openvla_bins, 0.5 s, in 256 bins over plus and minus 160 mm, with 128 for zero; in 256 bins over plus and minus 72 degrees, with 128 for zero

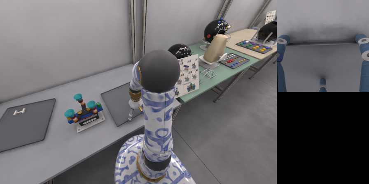R -18 138 743, -1 66 75, -100 -1 -1, 142, tips 0 -82 146, 72 40 147, -71 41 147. Base. Head -30 47. Camera 657, 0 -68 -73

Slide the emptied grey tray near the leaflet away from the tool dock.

106 102 153 128 127 128 255 128 128 128 127 129 128 128 128 128 128 128 128 128 128
